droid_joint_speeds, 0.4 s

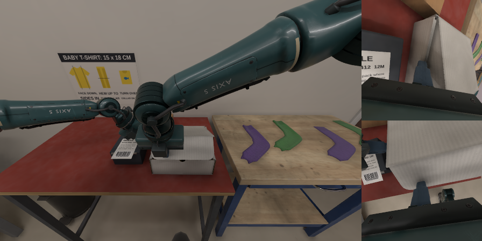R joints 133 3 -112 107 -71 64 96, 386 48 146, 34 0 -94, -1 -100 0, 0. L joints 110 47 -115 100 -61 45 41, 515 122 92, 20 -55 -81, -3 -83 55, 0. Torso joints 279. Base. Head 0 32. Camera 118 0 430, 85 0 -52, 0 -100 0

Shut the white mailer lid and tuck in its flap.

[-0.10, -0.02, -0.08, -0.09, -0.08, -0.05, -0.05, 0.98, 0.00, 0.00, 0.00, 0.00, 0.00, 0.00, 0.00, 1.00, 0.000, 0.000, 0.000, 0.000, 0.00, 0.00]
